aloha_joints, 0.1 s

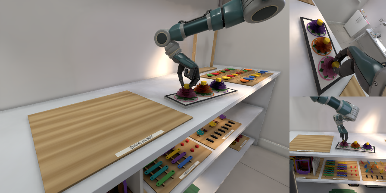R joints 11 62 -28 85 57 -111 171, 319 -481 79, -1 0 -100, -95 -30 0, 18, tips 15 29 125, 25 61 126, 6 64 125, -10 43 56, -22 41 51. Torso joints 812. Base. Camera 100 158 261, 54 -77 -35, -82 -57 -2
[0.192, 1.083, -0.486, 1.491, 0.996, -1.938, 2.982, 0.19, 0.015, 0.029, 0.125, 0.025, 0.061, 0.126, 0.006, 0.064, 0.125, -0.010, 0.043, 0.056, -0.022, 0.041, 0.051, 0.812, 0.000, 0.000, 0.000]

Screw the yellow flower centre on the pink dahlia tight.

[0.192, 1.079, -0.479, 1.482, 1.003, -1.944, 2.997, 0.04, 0.017, 0.038, 0.122, 0.023, 0.055, 0.124, 0.006, 0.061, 0.124, -0.010, 0.042, 0.057, -0.022, 0.041, 0.051, 0.812, 0.000, 0.000, 0.000]
